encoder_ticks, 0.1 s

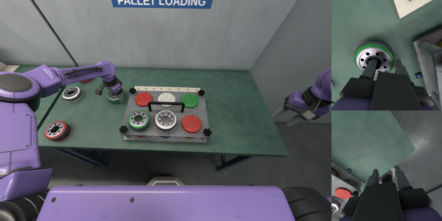R joints 147 105 48 117 -43 -138 103, 371 -470 194, 0 0 -100, -56 -83 0, 48. L joints 103 31 44 67 -41 -71 3, 609 287 32, 0 0 -100, -64 -77 0, 52. Torso joints 803. Base. Head 0 57. Camera 120 0 645, 54 0 -84, 0 -100 0
3717,3245,2596,3383,1560,479,3222,48,3219,2404,2544,2809,1578,1243,2078,52,803,0,0,2048,2048,2699

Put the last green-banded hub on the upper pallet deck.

3717,3246,2596,3383,1560,479,3222,48,3213,2402,2544,2805,1576,1250,2075,52,803,0,0,2048,2049,2699
